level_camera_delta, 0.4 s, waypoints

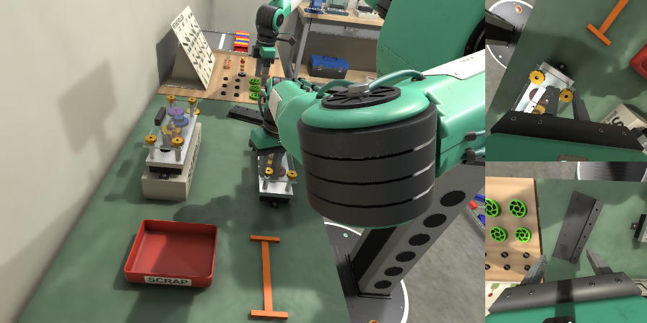R 110 397 1022, 0 100 0, 19 0 -98, 80. L 113 451 544, 0 100 1, -92 0 -40, 25. Base. Camera 552, 6 62 78, 99 -10 0

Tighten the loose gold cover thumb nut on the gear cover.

R500500500 L499500497499598501494 B500500500
